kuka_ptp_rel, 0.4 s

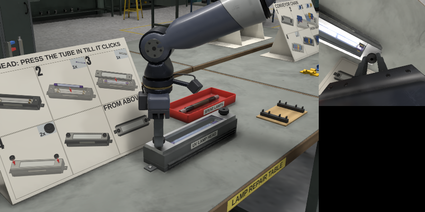R joints 8 49 65 0 66 -13, 606 -77 922, 0 0 -100, -9 100 0, 28. Torso joints 496. Base. Camera 548 700 1316, 7 -93 -37, -100 -7 0

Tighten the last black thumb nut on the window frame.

PTP_REL {A1 -0.03, A2 -0.15, A3 0.28, A4 0.03, A5 -0.31, A6 46.17}
GRIP(0.2)
